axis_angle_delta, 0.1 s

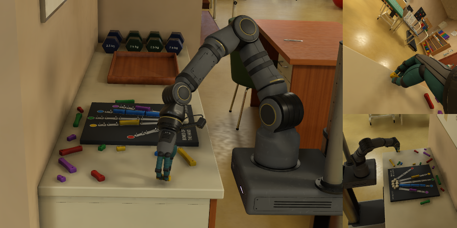R 400 197 25, 2 7 -100, 34 94 8, 9, tips 13 28 105, 18 49 105, 3 50 105. Base. Camera 466 1422 658, -6 -93 -35, -100 5 4

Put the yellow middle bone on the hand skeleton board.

position: -0.1 -0.1 2.1; rotation: -0.05 -0.04 -1.00 0.5; gripper: 0.0; thumb: 0.1 1.0 -0.4; index: -0.1 -0.7 -0.2; middle: 0.0 -0.3 -0.1
base: 0.0 0.0 0.0
